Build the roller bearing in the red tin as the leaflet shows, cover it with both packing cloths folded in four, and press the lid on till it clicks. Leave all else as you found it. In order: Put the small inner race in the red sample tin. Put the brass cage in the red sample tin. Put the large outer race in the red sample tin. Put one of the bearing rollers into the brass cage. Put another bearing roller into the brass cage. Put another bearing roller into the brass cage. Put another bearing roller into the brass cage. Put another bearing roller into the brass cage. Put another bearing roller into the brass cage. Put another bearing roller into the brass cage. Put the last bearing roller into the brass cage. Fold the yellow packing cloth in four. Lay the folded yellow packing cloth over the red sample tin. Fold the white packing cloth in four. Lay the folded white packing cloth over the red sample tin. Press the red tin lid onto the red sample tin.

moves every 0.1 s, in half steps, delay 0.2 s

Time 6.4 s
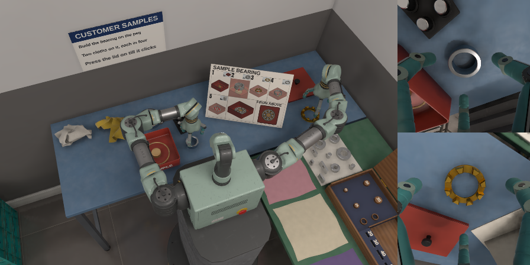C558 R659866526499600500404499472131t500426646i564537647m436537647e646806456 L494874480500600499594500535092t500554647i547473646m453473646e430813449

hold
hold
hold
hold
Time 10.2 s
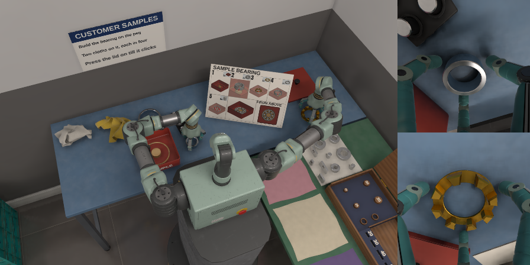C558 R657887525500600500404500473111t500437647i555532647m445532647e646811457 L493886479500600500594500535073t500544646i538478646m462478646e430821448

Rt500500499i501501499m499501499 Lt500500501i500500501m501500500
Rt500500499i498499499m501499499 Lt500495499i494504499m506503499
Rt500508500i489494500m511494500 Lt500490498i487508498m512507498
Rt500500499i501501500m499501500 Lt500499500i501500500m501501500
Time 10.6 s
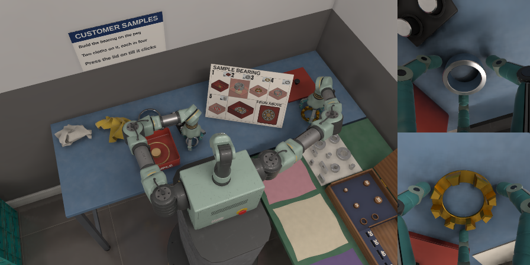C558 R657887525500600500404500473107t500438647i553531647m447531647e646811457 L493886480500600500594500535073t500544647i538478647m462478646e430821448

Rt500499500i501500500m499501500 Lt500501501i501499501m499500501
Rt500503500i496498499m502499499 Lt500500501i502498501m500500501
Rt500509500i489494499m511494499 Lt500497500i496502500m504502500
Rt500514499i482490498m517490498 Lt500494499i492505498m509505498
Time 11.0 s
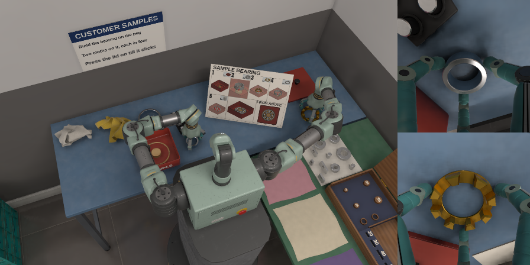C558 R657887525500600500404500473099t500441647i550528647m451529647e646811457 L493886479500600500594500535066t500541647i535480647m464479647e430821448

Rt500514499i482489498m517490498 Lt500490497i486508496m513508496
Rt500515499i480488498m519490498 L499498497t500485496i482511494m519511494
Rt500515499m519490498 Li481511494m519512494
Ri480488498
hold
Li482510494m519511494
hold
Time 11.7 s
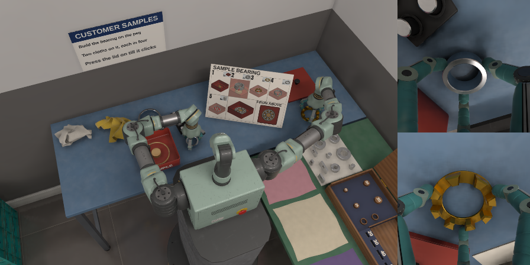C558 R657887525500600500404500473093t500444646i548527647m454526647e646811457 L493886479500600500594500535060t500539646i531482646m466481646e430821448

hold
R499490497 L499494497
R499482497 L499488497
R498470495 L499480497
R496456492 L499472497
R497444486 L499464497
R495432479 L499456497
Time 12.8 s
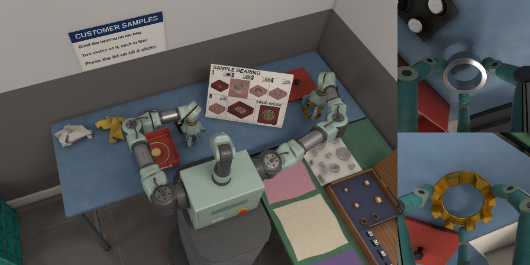C558 R656875522500600500404500473093t500444646i548527647m454526647e649809452 L493878480500600500594500535060t500539646i531482646m466481646e430817449

R476462416i479490497 L465444485
R473468413 L450456479499500502500
R467472415 L439472475
R460474419m520491497 L435482474
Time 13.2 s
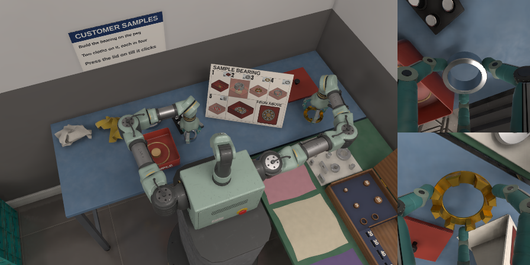C558 R653868510500600500404500473093t500444646i547527647m454526647e655810440 L490868478500600500594500535060t500539646i531482646m466481646e428809448

R449476426499498502500t500519498i476487496m522489496e512524449 L433490473500500500500
R440484431500494500500t500495501i510505502m490506502e510520461 L433494473e445506465
R502498501500500500500m485508503e497498508 L503496499e508500503
R522504521
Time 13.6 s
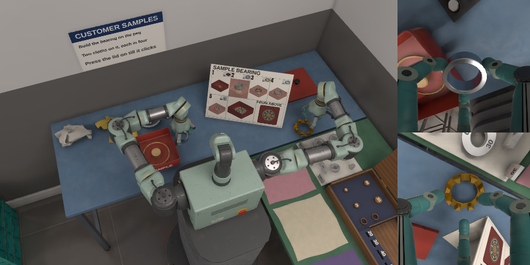C558 R645863495500600501404500472053t500461645i528517644m472516644e660815426 L478866474499600500594501535060t500539646i531482646m466481646e416806441

Rm494503500
hold
hold
R494494493501502498500t500499500i501500500m499501500 L490494492
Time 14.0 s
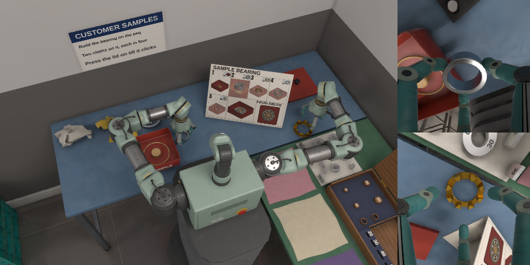C558 R648865499500600500404500473081t500451647i542524647m458524647e659814429 L482866475499600499594501535060t500539646i531482646m466481646e419806443

R493498495500506500500t500496500i504502500m497502500 L486496493
R494504500500514500500 L480496490
R492508504500520500500t500497500m497502500 L474498488
R490510505502526501500t500495500i505503500m495503500 L463496484
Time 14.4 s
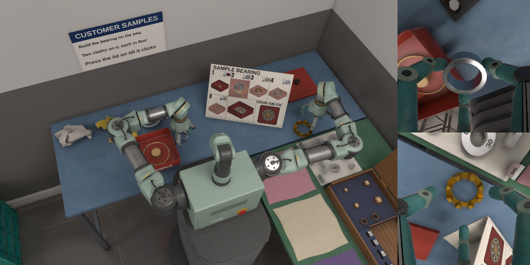C558 R647865498500600500403500475085t500449647i544525647m457525647e659814429 L480866475499600500594501535060t500539646i531482646m466481646e418806442

R486512503502532501500t500496500i504502500m496502500 L453496478
R482516502500538500500t500491500i508504500m492504500 L441496474
R482518504500542500500t500496500i503502500m496502500 L435496469
R483520506500544500500t500490500i509505500m491505500 L430496470
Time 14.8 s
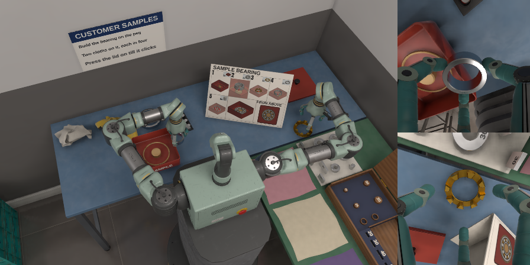C558 R646867499500600500401500490096t500444647i548528647m452528647e659814429 L474866472499600500594501535060t500539646i531482646m466481646e414806439

R483520506502544501500t500498500i503502500m497502500 L430496470
R485520505500542500500t500490500i509505500m491505500 L428496471m518512494
R486522503500542500500t500498500i502501500m498501500 L428496471501500498500
R487526501500538500500t500490499i508505499m492505499 L429500472
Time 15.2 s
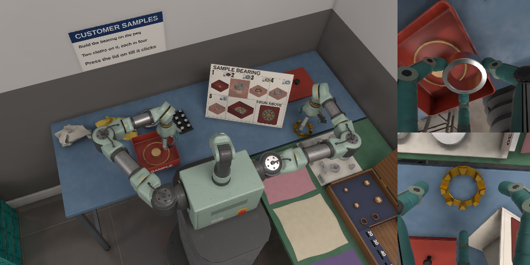C558 R642871501500600500402500518114t500435647i556532647m444532647e658814431 L461866467500600500594501535060t500539646i531482646m466481646e403805429

R487532501502534501500t500491499i507504499m493504499 L434508471
R489542502502522501500t500493500 L447520476
R490550503 L460532481
R495550502500504500500 L476536489
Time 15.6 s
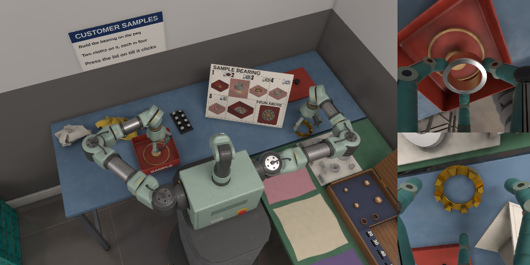C558 R640877501500600500407500538134t500424646i565537646m435537646e658814433 L450868463500600500594499535060t500539646i531482646m466481646e395806419

R498544499 L489534496
R501532498 L494526498
R500520496 L499516497
R499508497
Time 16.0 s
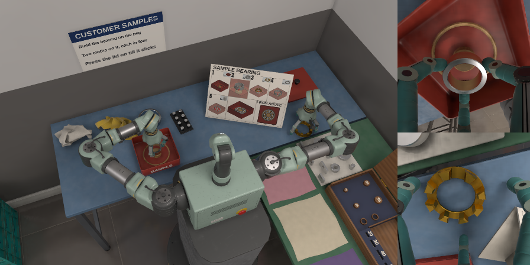C558 R640885502500600500408500539135t500424647i565538646m435538646e657813434 L447874462500600500594500535060t500539646i531482646m466481646e393810417

hold
R499498497
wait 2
L499498497
L498502499t500485496i483511494m519511494
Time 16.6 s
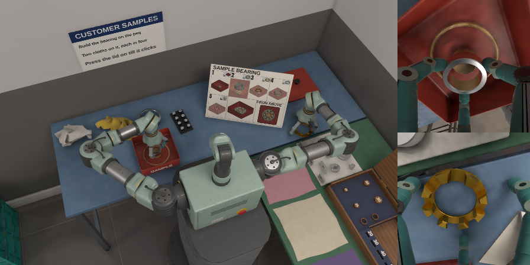C558 R640887502500600500408500539135t500424647i565538646m435538646e657813435 L448875462500600500594500535060t500539646i531482646m466481646e393810417

L497508501
L497510501
L500512500
L501510498
L501510498
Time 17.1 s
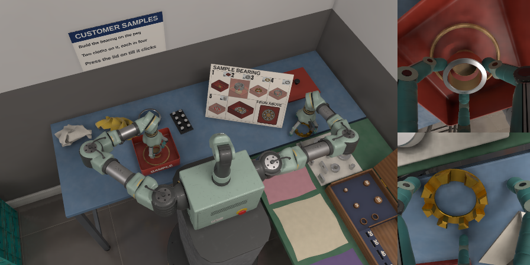C558 R640887502500600500408500539135t500424647i565538646m435538646e657813435 L447877462500600500594500535060t500539646i531482646m466481646e393812417

L499510497
L499510497
L499508497
L499508497
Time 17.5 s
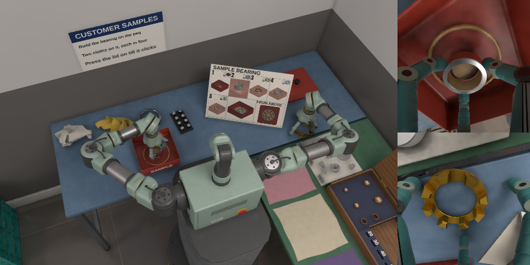C558 R640887502500600500408500539135t500424647i565538646m435538646e657813435 L447879462500600500594500535060t500539646i531482646m466481646e393813417

L499508497
L499508497
L499508497
L499508497
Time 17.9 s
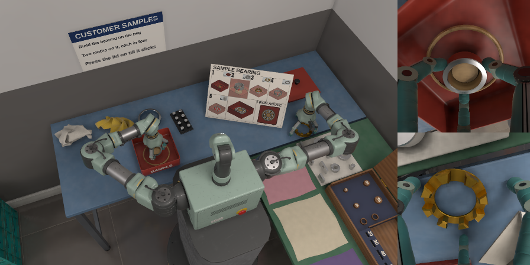C558 R640887502500600500408500539135t500424647i565538646m435538646e657813434 L447881462500600500594500535060t500539646i531482646m466481646e394814417

L499508497
L499508497
L499508497
L499508497
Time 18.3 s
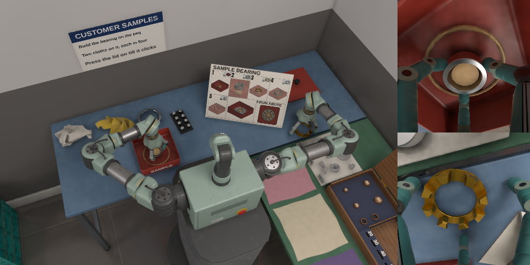C558 R640887502500600500408500539135t500424647i565538646m435538646e657813434 L447884462500600500594500535060t500539646i531482646m466481646e394816417

L499506497
L499508497
L499496497
hold
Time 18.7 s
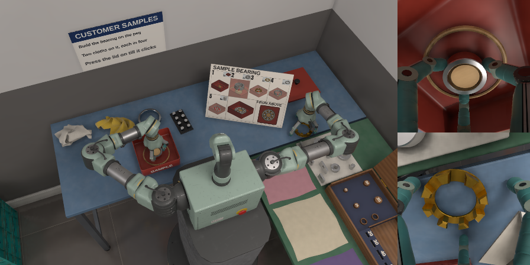C558 R640887502500600500408500539135t500424647i565538646m435538646e657813435 L447884462500600500594500535060t500539646i531482646m466481646e394816417

hold
hold
hold
hold
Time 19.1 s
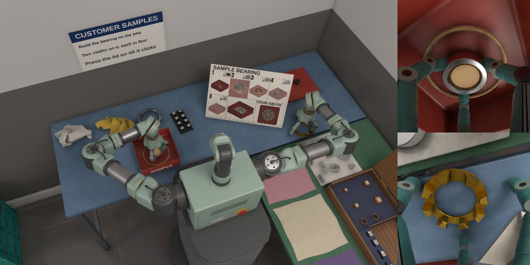C558 R640887502500600500408500539135t500424647i565538646m435538646e657813435 L447884462500600500594500535060t500539646i531482646m466481646e394816417

L499500497t500488497i486509495m515509496
Lt500495499i494503499m506503499
Lt500501500i501500500m499500500
Lt500502500i502499500m498499500
Lt500503500i502499500m497499500
Li502499500m498499500
Lt500502500
Lt500501500i503498500
Lt500503500i505497500m498498500
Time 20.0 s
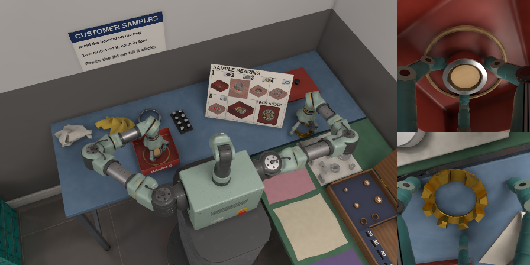C558 R640887502500600500408500539135t500424647i565538646m435538646e657813435 L447885462500600500594500535068t500543646i535480646m463479646e394816417

Lt500505500i506496500m496497500
hold
Li503498500
hold
hold
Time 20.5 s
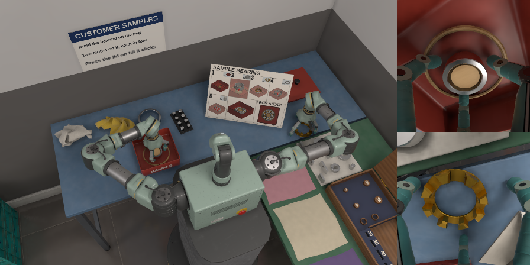C558 R640887502500600500408500539135t500424647i565538646m435538646e657813435 L447885462500600500594500535078t500548646i541477646m459477646e394816417

Rt500503499i498499500m502499500 L499490497
R500498500t500504501i494497502m506497502 L499484497m499499500
Rt500503500i497498500m503498500 L501470498
Ri497498501m503498501 L501458498t500501500i501499500
Rt500503501i495497501m505497501 L501442498
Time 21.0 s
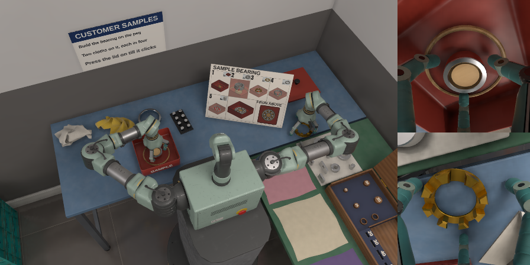C558 R640887502500600500408500539128t500427647i562536647m438536647e657813435 L447883462500600500594500535079t500548646i541476646m459476646e394815417

Rt500503500i497498500m503498500 L497430497t500501500m499499500
Rt500503499i498499499m502499499 L485418501
Rt500507499i499499499m501499499 L471416504500498500500t500504500i504498500m496498500
Rt500498499i498499499m502499499 L449426511500494500500t500506500i505497500m495497500
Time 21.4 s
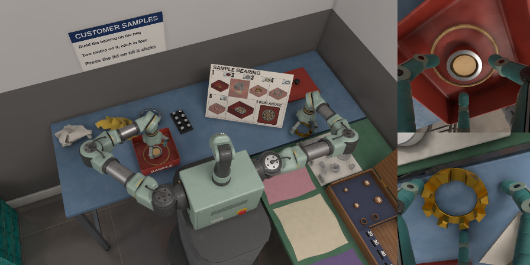C558 R640887502500600500408500539119t500430647i558533647m442533647e657813435 L447872462500600500594500534081t500549646i542476646m458476646e393808417

R497496497i496498500m504498500 L431442515500488500500t500503500i503498500m497498500
Ri496498500m504498500 L415460517500486500500t500506500i506497500m494497500
Rt500498500i496498500m504498500 L408474519500484500500t500503500i503498500m497498500
Ri496498500m504498500 L404480522500486500500t500508500i507496500m493496500
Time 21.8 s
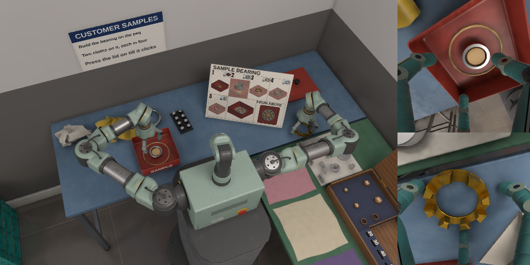C558 R640887502500600500408500539115t500429646i555532647m445532647e657813435 L437862465500600500592500539092t500554646i546473646m453473646e390801412

Ri496498500m504498500 L404482522500486500500t500503500i503499500m498499500
Ri496497500m504497500 L404482522500488500500t500508500i507496500m493496500
Ri496497500m504497500 L404482522499486502500t500502500i502499500m498499500
Ri496497500m504497500 L404482522499486502500t500508500i508495500m492495500
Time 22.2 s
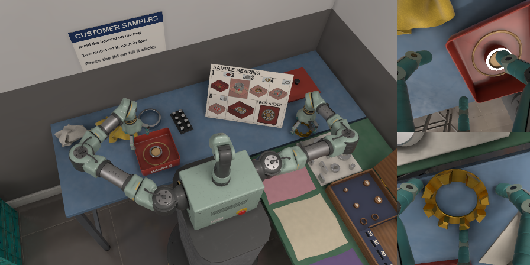C558 R640887502500600500408500539109t500428646i550529647m450529647e657813435 L421859469501600500588499547105t500561646i552470647m448470646e388799406

Ri496498500m504498500 L405482520501486503500t500501500i501499500m498499500
Ri496498500m505498500 L411484520502488501500t500508500i507496500m492496500
Ri496498500m504498500 L418486519502490501500t500502500i501499500m499499500
Ri496498500m504498500 L432488515500492500500t500507500i507496500m494496500
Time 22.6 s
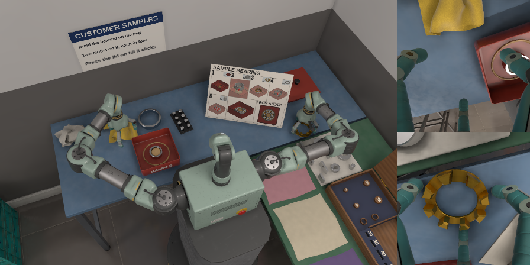C558 R640887502500600500408500539102t500428646i546526647m455526647e657813435 L406856473500600500585500553117t500566646i557467647m442467647e387798404

Ri496498500m500499500 L445490511499492502500t500502500i502499500m499499500
Ri496498500m499500500 L459492508t500505500i505497500m495498500
Ri496498500m499500500 L473494505502496501500
Ri496497500 L485496501i502499500
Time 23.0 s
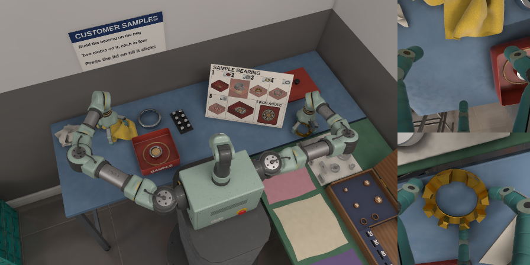C558 R640887502500600500408500539098t500428646i541524647m456525647e657813435 L395855475500600499582500557128t500572647i562464647m438464647e388797405

Rt500513501i497498500m504498500
Rt500516501i495497499m507496500
Ri495497499
Ri493495499m508495499 L499498497
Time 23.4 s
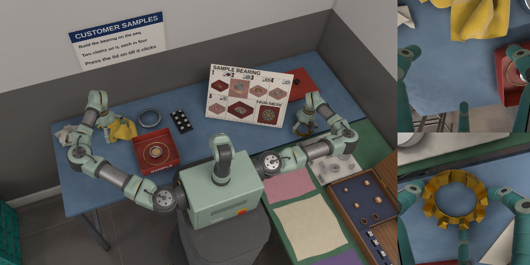C558 R640887502500600500408500539093t500434647i540524647m456526647e657813435 L394855476500600500581500558134t500575646i565463647m435463647e387797405

Rm507495499
Rt500514500i487491497m513490498
Rt500521500i479486495m521486496
Rt500524499i475484493m525483494
Rm526483494
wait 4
R499492497
R499490497
R499484497m525484494
R499478497
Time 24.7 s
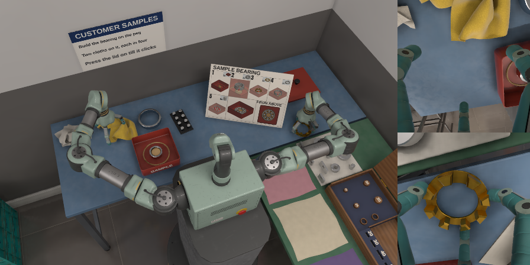C558 R640887502500600500408500539090t500436646i538524646m457527646e657813435 L394855476500600500581500558134t500575646i565463647m435463647e387797405

R499474497
R499470497i477485494
R499472497
Ri476484493
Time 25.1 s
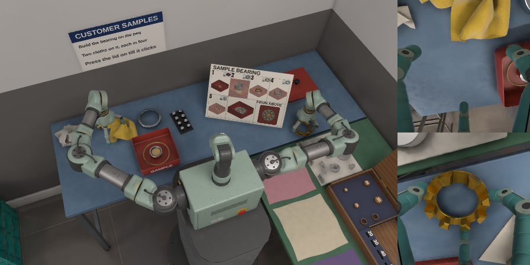C558 R640885502500600500408500539090t500436646i538524646m457527646e657813434 L394855476500600500581500558134t500575646i565463647m435463647e387797405

hold
hold
hold
hold
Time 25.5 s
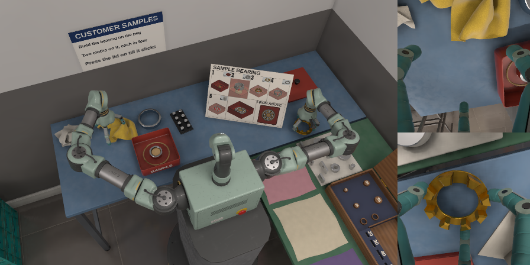C558 R640882502500600500408500539090t500436646i539525647m458527646e658813434 L394855476500600500581500558134t500575646i565463647m435463647e387797405

R500488496
R498482493
R497474490500498500500
R494466487
R490456481500496500500
R486450475
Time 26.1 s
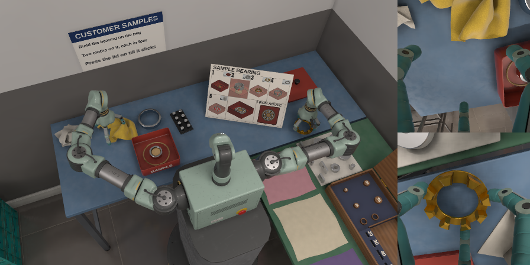C558 R640879501500600500408500539090t500436646i539525647m458527646e658813433 L394855476500600500581500558134t500575646i565463647m435463647e387797405

R471448468500492500500
R456454462498488499500
R433464456498482499500
R417476454498480499500
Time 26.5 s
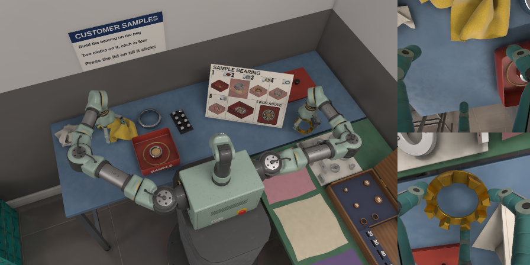C558 R636872497500600500406500535090t500436646i539525647m458527646e659814429 L394855476500600500581500558134t500575646i565463647m435463647e387797405

R405484452500478500500
R398488452500478500500
R396488453500478500500
R393490456500480500500
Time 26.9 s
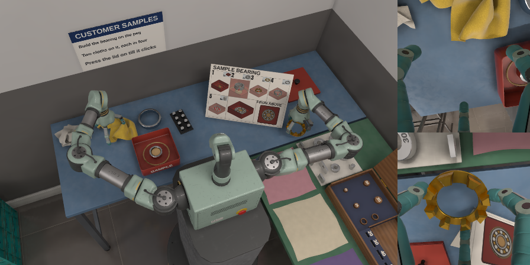C558 R621869489501600500403501524090t500436646i539525647m458527646e659813429 L393855476500600500581500558134t500575646i565463647m435463647e387797405

R391490462500478500500i475485493m525484494
R389490465499476502500
R387490471499474502500
R385490477499474502500
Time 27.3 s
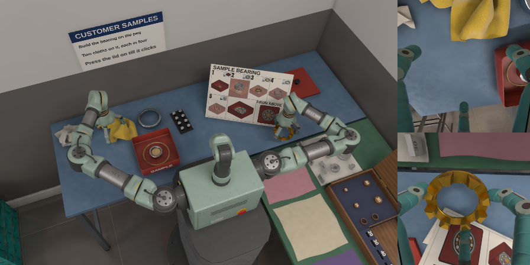C558 R603868483501600500401501511090t500437646i538525647m458527646e657811437 L394855476500600500581500558134t500575646i565463647m435463647e388797405

R385492481500476500500e449468598
R385492481500476500500e438462605
R385492481500476500500e431462607
R385492481499476502500e421464605 L499498497
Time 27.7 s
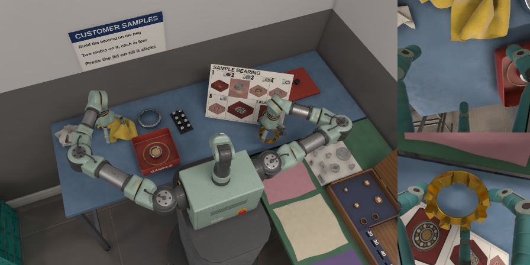C558 R587868480501600500400501498090t500437646i538525647m458528646e651808448 L393855476500600500581500558134t500575646i565463647m435463647e387797405

R385492481499478502500
R385492483499478502500
R386494485500476500500
R386494485500476500500
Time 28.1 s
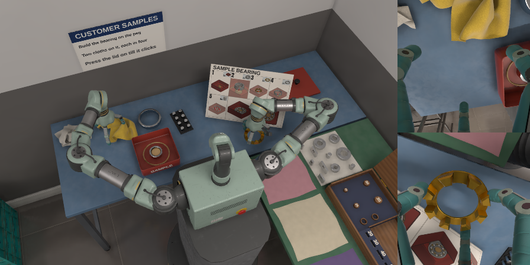C558 R565867476501600500401501483090t500437646i538525647m458528646e634801470 L393854476500600500581500558134t500575646i565463647m435463647e387796405

R386494485500476500500e382484582
R387494484499478502500e375488571
R387494484499478502500e375488562
R387494484501476503500e372492553
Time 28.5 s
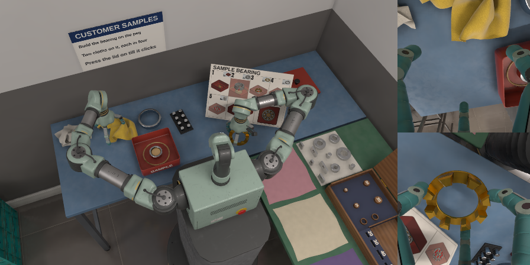C558 R548867475501600500404501471090t500437646i538525647m458528646e619799481 L393855476500600500581500558134t500575646i565463647m435463647e387796405

R387494484501476503500e371492544
R387494482500474500500
R389494482500476500500
R389494484500478500500
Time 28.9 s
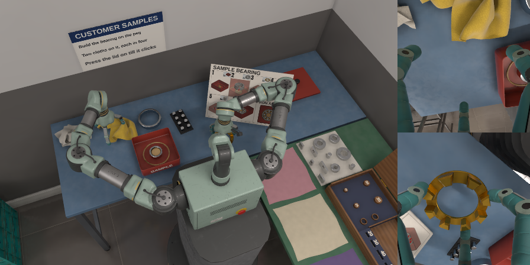C558 R527866472501600500410501457090t500437646i538525647m458528646e593797492 L393855476500600500581500558134t500575646i565463647m435463647e387796405

R389494484501480503500
R389494484501482503500
R389496482499484502500
R389496482500484500500
